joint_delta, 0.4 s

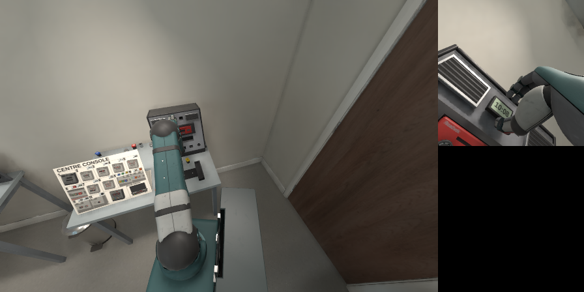R joints 72 59 92 -81 0, 308 -704 327, 30 -91 -30, 9 -28 95, 42, tips 15 18 124, 21 76 125, 4 75 126. Torso joints 707. Base. Head -86 45. Camera -55 91 902, 4 -71 -70, -100 -6 0

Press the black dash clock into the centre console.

R500496508495500492t500504500i500496500m500495500 B500500500 E501500
